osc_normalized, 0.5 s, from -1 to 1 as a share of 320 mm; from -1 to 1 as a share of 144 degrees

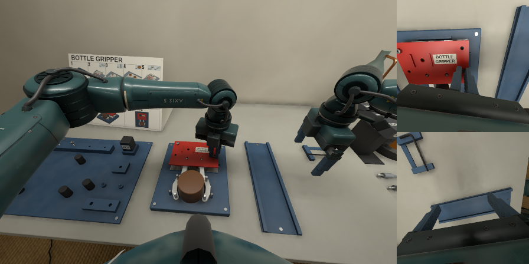R 401 -310 937, 0 0 -100, -100 9 0, 110. L 438 -51 891, 0 0 -100, -33 -94 0, 8. Base. Head 0 42. Camera 113 0 1279, 74 0 -67, 0 -100 0

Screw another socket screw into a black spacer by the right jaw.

[0.000, 0.000, 0.000, 0.000, 0.000, 0.000, -1.00, 0.000, 0.000, 0.000, 0.000, 0.000, -0.273, 1.00, 0.000, 0.000, 0.000, 0.000, 0.000]
